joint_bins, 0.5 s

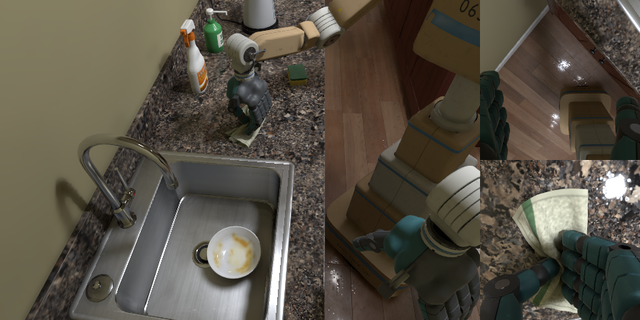R joints 26 31 79 -148 105 62, 534 -408 902, -1 2 -100, -50 87 3, 1, tips 0 -14 178, 43 13 183, 14 13 183, -14 13 183, -43 13 183. L joints 53 15 64 18 -115 99, 652 242 1037, 0 0 -100, 0 -100 0, 156, tips 0 97 180, 43 -93 183, 14 -93 183, -14 -93 183, -43 -93 183. Torso joints 629. Camera 974 258 1650, -32 -56 -77, -81 58 -8

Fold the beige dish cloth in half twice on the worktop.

126 126 133 127 130 130 28 128 118 131 128 135 129 128 135 129 128 135 129 128 135 129 128 128 128 128 128 128 255 128 128 128 128 128 128 128 128 128 128 128 128 128 128 128 128
